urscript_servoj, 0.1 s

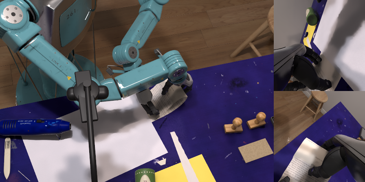R joints 72 8 -63 72 53 -82 6, 554 -17 796, -23 -25 -94, 63 70 -34, 47, tips 15 16 125, 21 77 127, 4 79 126. L joints 64 2 -84 91 9 -78 38, 506 -84 766, 33 27 -91, -72 69 -5, 60, tips 14 -9 124, 21 -84 126, 4 -85 125. Torso joints 225. Camera 720 -727 2065, -19 45 -88, 87 50 7
servoj([1.2531, 0.1475, -1.0925, 1.2583, 0.9284, -1.4395, 0.0979]) # right
rq_move(130) # right
set_thumb([0.015, 0.016, 0.125]) # right
set_index([0.021, 0.077, 0.127]) # right
set_middle([0.004, 0.079, 0.126]) # right
servoj([1.1209, 0.0331, -1.4715, 1.5856, 0.1535, -1.3684, 0.6548]) # left
rq_move(95) # left
set_thumb([0.014, -0.009, 0.124]) # left
set_index([0.021, -0.084, 0.126]) # left
set_middle([0.004, -0.085, 0.125]) # left
set_torso([0.225])

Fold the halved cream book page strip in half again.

servoj([1.2681, 0.1349, -1.0829, 1.2493, 0.9245, -1.4302, 0.0966]) # right
rq_move(82) # right
set_thumb([0.015, 0.007, 0.125]) # right
set_index([0.021, 0.086, 0.125]) # right
set_middle([0.004, 0.087, 0.125]) # right
servoj([1.1107, 0.0465, -1.4804, 1.5830, 0.1344, -1.3452, 0.6662]) # left
rq_move(97) # left
set_thumb([0.020, -0.010, 0.125]) # left
set_index([0.021, -0.083, 0.126]) # left
set_middle([0.004, -0.084, 0.125]) # left
